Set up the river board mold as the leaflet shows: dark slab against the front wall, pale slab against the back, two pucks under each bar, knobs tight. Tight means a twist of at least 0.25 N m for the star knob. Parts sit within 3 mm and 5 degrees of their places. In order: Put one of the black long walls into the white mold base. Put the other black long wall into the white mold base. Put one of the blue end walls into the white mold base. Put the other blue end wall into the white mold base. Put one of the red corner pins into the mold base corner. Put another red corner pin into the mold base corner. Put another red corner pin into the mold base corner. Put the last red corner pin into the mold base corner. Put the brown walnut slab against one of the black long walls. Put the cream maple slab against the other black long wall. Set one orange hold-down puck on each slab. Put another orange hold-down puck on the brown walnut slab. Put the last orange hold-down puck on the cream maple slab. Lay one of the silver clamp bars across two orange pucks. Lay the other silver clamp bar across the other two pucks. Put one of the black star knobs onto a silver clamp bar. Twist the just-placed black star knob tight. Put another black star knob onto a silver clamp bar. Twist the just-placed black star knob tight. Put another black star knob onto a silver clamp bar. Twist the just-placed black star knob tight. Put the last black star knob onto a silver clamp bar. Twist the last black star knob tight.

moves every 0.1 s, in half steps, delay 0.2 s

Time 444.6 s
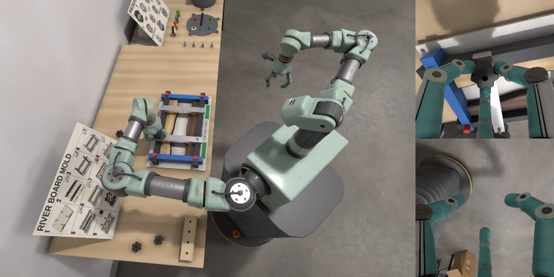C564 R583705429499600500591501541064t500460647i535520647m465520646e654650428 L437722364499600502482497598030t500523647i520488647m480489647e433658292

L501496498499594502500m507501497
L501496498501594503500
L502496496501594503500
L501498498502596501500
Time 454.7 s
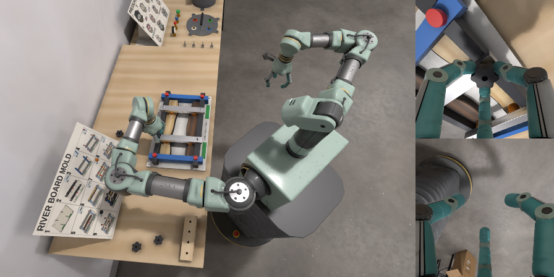C564 R583705429499600500591501541064t500460647i535520647m465520646e654650428 L437723364500600499406500533028t500522646i519489646m480489647e433663293

L501498498500616500500
L501498498500616500500
L501498498500616500500i485511491
L501498498500616500500
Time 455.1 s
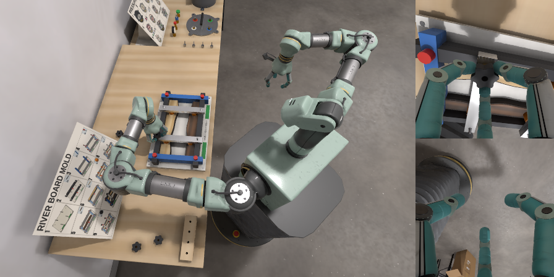C564 R583705429499600500591501541064t500460647i535520647m465520646e654650428 L437723364499600499446500584028t500522646i519489646m480489647e433660293

L501498498500616500500
L501498498500616500500
L501498498500616500500
L501498498500616500500
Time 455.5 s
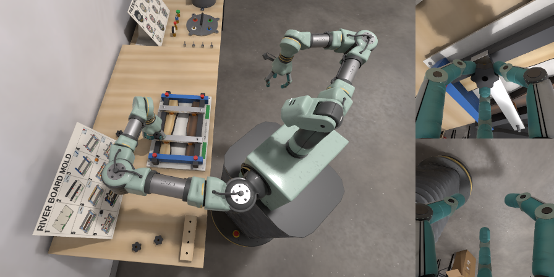C564 R583705429499600500591501541064t500460647i535520647m465520646e654650428 L437723364499600500509500600028t500522646i519489646m480489647e433657294

L501498498500618500500
L502498496500618500500
L502498496500616500500
L502498496500616500500
